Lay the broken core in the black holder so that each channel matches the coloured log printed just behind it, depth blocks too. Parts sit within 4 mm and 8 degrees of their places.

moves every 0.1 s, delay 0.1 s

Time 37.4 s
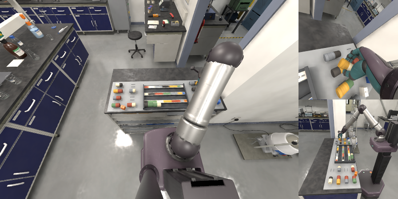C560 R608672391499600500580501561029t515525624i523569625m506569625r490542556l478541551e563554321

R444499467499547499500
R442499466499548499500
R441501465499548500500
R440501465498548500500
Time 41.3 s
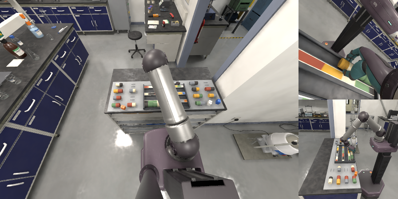C560 R532686347500600500502500400029t515525624i524569625m507569625r490543556l478542551e505564328

hold
hold
Rt502523493i498489497m499489496
R501500499t501508498i499496499m500496499
Rt500499500i500501500m500501500
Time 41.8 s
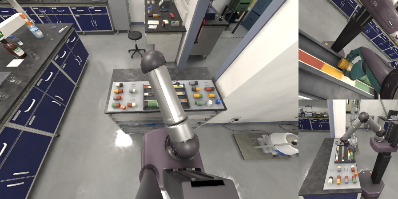C560 R532687347500600500502500400029t515525624i524569625m507570625r490543556l478542551e504565327

R501498499t500497500i501503500m500503500
R501491499500500499500t500496500i500505500m500505500
R499483500500499499500t500491500i500510500m500510500r500498503l501498502
R493471502500494499500t500493500i500506500m500507500r501497504l500499503
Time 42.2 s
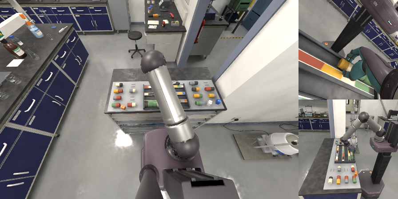C560 R532686347500600500502500400036t515521624i524573625m507573625r490543556l478542551e504565327

R486464504500487500500i500503500m500503500r500498506l500499504
R474469509500476500500l500499503
R463482513500467500500l500500502
R454494516500459500500r500500502l501498503
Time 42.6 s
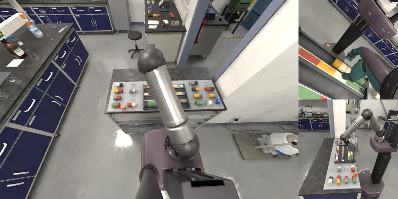C560 R527675349500600500516500401049t515515624i524579625m507579626r490540562l478540555e501558320

R450499518500455500500r500500502l501499503
R448500518500454500500r500500502
R447499518500453500500r500500502l500500502
R447499518500453500500l500500501
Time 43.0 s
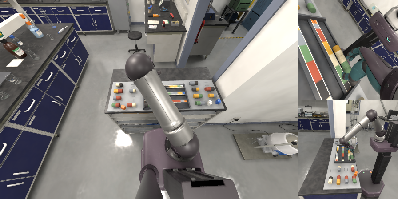C560 R510674355500600500563500422049t515514624i524579625m507579626r490540565l479539559e491559313

R447500518500453500500
R448500518500453500500
R448500518501453500500
R448499518501453500500
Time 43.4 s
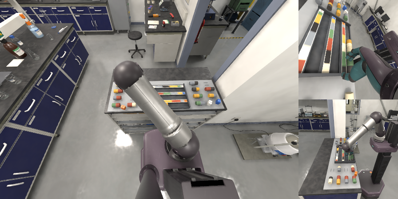C560 R491674362501600499595499469049t515514624i524579625m507579626r490540566l478539560e482562306

R448499518500453500500
R448499519500453500500
R448500519500453501500e493502491
R448500519501453501500e495501493
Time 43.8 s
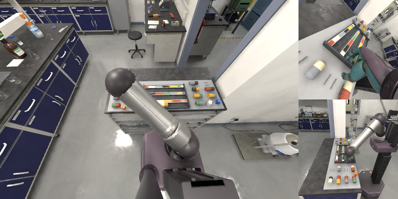C560 R473674369501600499596499527049t515514624i524579625m507579626r490540566l478539560e477563300

R448499518501453501500
R448499518501453501500
R448499518500453501500
R448500518500454501500
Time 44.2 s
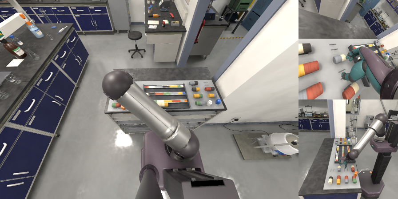C560 R454674375501600500566500575049t515514624i524579625m507579626r490540566l478539560e475563299

R450501518500455501500
R457505516501460501500
R465509513501467501500
R477511509500478501500
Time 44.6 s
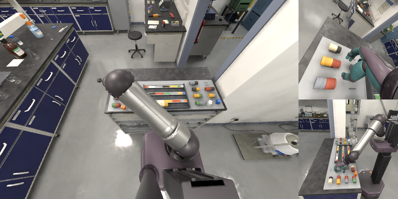C560 R436675381501600500518500598049t515514624i524579625m507579626r490540566l478539560e476565302

R487509506500487501500
hold
hold
hold
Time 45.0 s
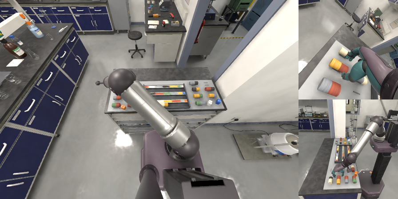C560 R429678384501600500496500600049t515514624i524579625m507579626r490540566l478539560e477568306

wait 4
R502498499
hold
hold
hold
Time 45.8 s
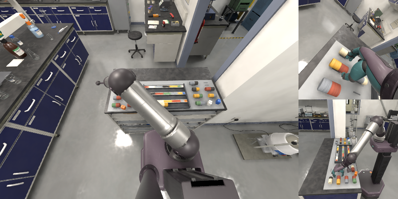C560 R429678384501600500497500600049t515514624i524579625m507579626r490540566l478539560e477568306

R498501499t500501500m499499500
R496505499t501506500i499497500m499497499r500500499
R494511499501499501500t500503500m500498500r500501500
R494517499t501507500i499496500m500496500r500500499l501500499
R496521499t500499500i500499500m500499500r500500501l501500500
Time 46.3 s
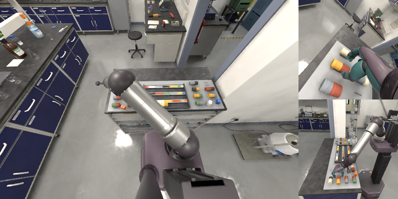C560 R428680384500600500496500600044t515518624i523577625m506577625r490540566l478539560e476570306

R498522499500500500500
R500517499m500501500
R501511499
Ri500501500
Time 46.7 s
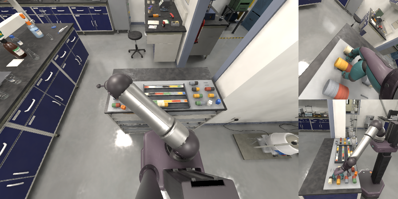C560 R426688384500600500496500600043t515517624i523576625m506576625r490540566l479539560e473575307

hold
R501500499
hold
hold
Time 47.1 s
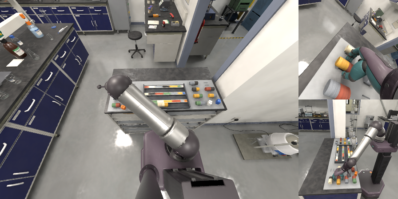C560 R426689384500600500496500600044t515517624i523576625m506576625r490540566l479539560e472576307

Rt500506500i500494500m500494500
Rt500512500i500488500m500488500
Rt500511500i500488500m500489500
Rt500502500i500501500m500500499r500500499
Rt501514496i499497498m500496497r500500498l500501498
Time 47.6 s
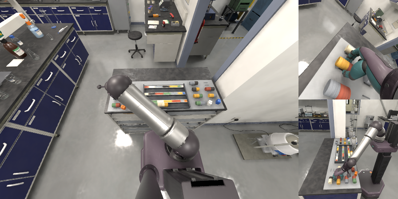C560 R426689384500600500496500600031t515522625i524569626m506569626r490540566l479539560e472576307

Rt502526492i499491497m499491495r500500497l500500497
R501498499t503529490i499487496m499487495r500500497
R501495499t503527491r500500497l501500497
R501489499t503529490i498484495m500484494r500500497
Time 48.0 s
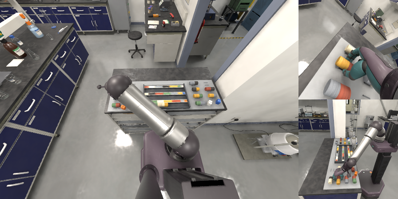C560 R426689384500600500496500600030t515525624i524570625m506570625r490540563l479539557e472576307

R502480499i498484496r500500497l501501498
R507465498r500500497l500500498e516474499
R514453495
R528457491m499485495r500501497l500500498
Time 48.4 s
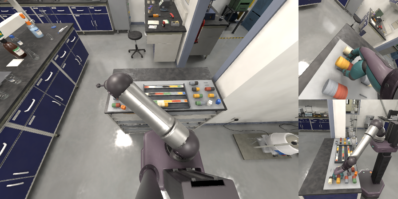C560 R427684384500600500496500600029t515525624i523569625m506569625r490540560l479540554e474572306

R542471487
R554487483
R561495481r500501499l500501499
R565498480
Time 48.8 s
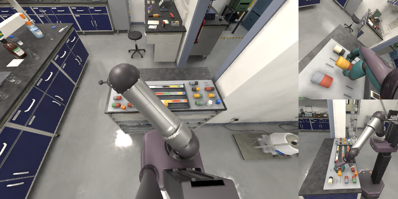C560 R439672381500600501496499600029t515525624i523569625m506569625r490541557l479540552e481559302

R567498480
R567498480r499501499l500501499
R566499479
R566499479
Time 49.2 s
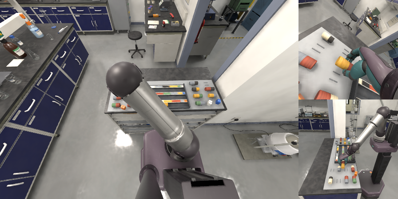C560 R462672374500600501496499600029t515525624i523569625m506569625r490542556l478541551e483552293

R566499479
R567499480e486507484
R567499480e486510491
R567499480e489510499
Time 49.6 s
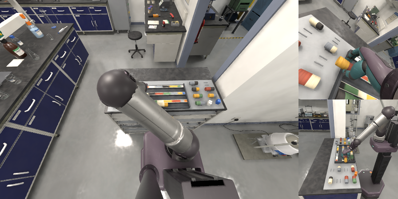C560 R485672367500600500496500600029t515525624i523569625m506569625r490542556l478542551e479552286

R566499480e494510508
R567499480e498510516
R566499480e503510524
R567499479e507510532
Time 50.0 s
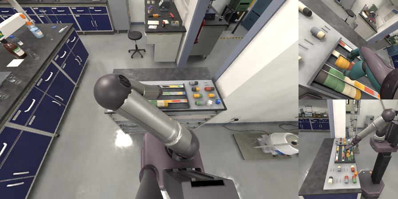C560 R508672361500600500496500600029t515525624i523569625m506569625r490542556l478542551e476555287

R566499479e512510539
R566500479e518511545
R564501480e524513550
R557505482e526518550
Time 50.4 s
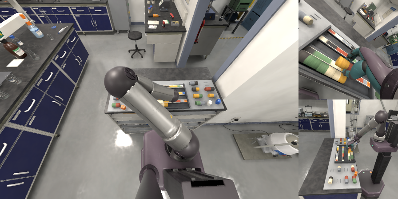C560 R531672354500600500496500600029t515525624i523569625m506569625r490542556l478542551e479559300

R548509485e526520547
R533510489e520519536
R519508493t502530490r500501500
R509504497
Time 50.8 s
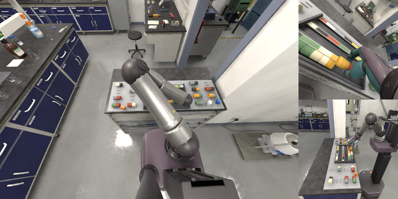C560 R548675349500600500496500600029t515525624i523569625m506569625r490542556l478542551e488566317

hold
hold
R501499499
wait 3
R500502498
R500506498500499500500
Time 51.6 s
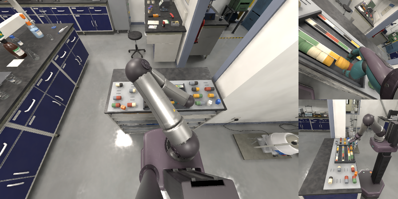C560 R550676349500600500496500600029t515525624i523569625m506569625r490543556l478542551e489568320

R500513498
R501518498
R501520499
R500518499
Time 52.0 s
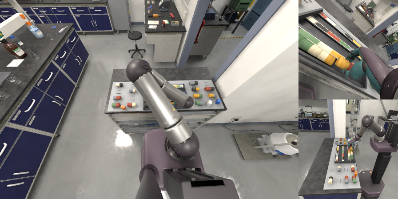C560 R550680348500600500495500600029t515525624i523569625m506569625r490543556l478542551e489571323

R499513499e498516507
R498509498e496512503
R499505499
R499503499
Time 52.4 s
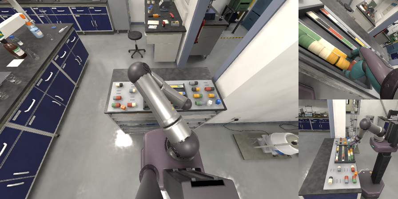C560 R550686348500600500495500600029t515525624i523569625m506569625r490543556l478542551e489577326

hold
hold
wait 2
R501500499t501523493i499489497m500489496
Rt500508498i500496499m500496499
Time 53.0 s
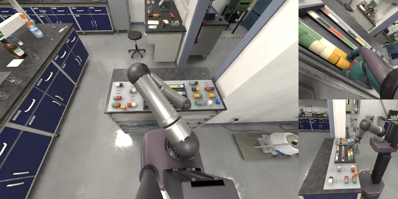C560 R549687348500600500495500600029t515525624i523569625m506569625r490543556l478542551e488578326

Rt500499500i500501500m500501500
R501498499t500497500i500503500m500503500
R501492499t500495500i500505500m500505500
R499482499t500490500i500510500m500510500r500498503l500499504
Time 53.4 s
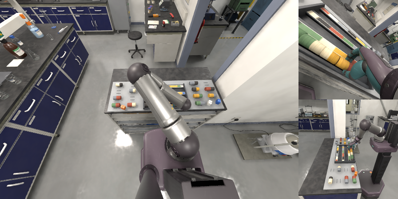C560 R549686348500600500495500600034t515522624i524571625m506571625r490543556l478542551e488578326

R491470500500500501500t500492500i500506500m500506500r500498506l500499503e494465473
R481463502t500496500r500499504l501498505e489455457
R466470504r500500502l500500503e480460447
R453482506r500500502l500500503e474470443
